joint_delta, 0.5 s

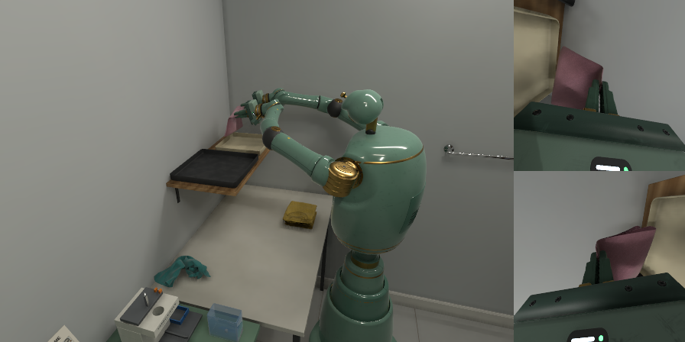R joints 112 16 -96 52 87 -32 -63, 771 -70 587, 88 40 -26, -18 -22 -96, 3. L joints 110 1 -90 60 56 -91 25, 716 39 573, 94 24 -23, 18 22 96, 4. Torso joints 394. Base. Camera -374 1177 1010, 59 -69 -43, -77 -64 -3

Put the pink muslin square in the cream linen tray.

R446434569359602512245501 L464471486436446532558501 B500500500
